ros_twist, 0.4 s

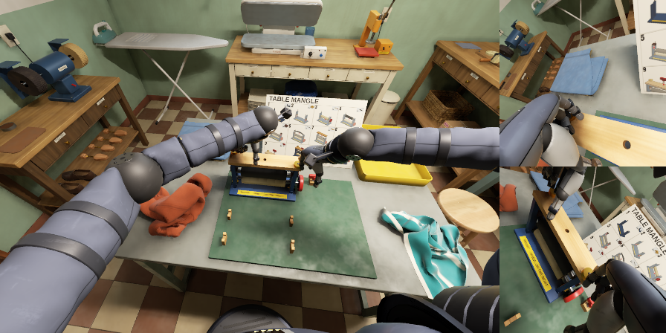R 488 -275 204, -8 -2 -100, 97 21 -9, 45, tips 15 4 124, 13 84 125, 6 44 74, -10 40 66, -21 40 59. L 609 -99 206, -7 -4 -100, -88 -46 8, 45, tips 15 -4 125, 16 -84 126, 6 -43 74, -10 -40 66, -21 -39 60. Base. Camera 124 -19 709, 65 -11 -75, -18 -98 0

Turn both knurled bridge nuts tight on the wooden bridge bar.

right_twist: {linear: {x: 0.041, y: 0.026, z: 0.002}, angular: {x: 0.00, y: 0.00, z: 0.00}}
right_gripper: {position: 0.049}
right_thumb: {thumb_x: 0.000, thumb_y: 0.000, thumb_z: 0.000}
right_index: {index_x: 0.007, index_y: 0.010, index_z: 0.000}
right_middle: {middle_x: 0.000, middle_y: 0.000, middle_z: 0.000}
right_ring: {ring_x: 0.000, ring_y: 0.000, ring_z: 0.000}
right_little: {little_x: 0.000, little_y: 0.000, little_z: 0.000}
left_twist: {linear: {x: -0.024, y: 0.059, z: -0.001}, angular: {x: 0.00, y: 0.00, z: 0.00}}
left_gripper: {position: 0.047}
left_thumb: {thumb_x: 0.000, thumb_y: 0.000, thumb_z: 0.000}
left_index: {index_x: 0.000, index_y: -0.019, index_z: 0.000}
left_middle: {middle_x: 0.000, middle_y: 0.000, middle_z: 0.000}
left_ring: {ring_x: 0.000, ring_y: 0.000, ring_z: 0.000}
left_little: {little_x: 0.000, little_y: 0.000, little_z: 0.000}
cmd_vel: {linear: {x: 0.000, y: 0.000}, angular: {z: 0.003}}
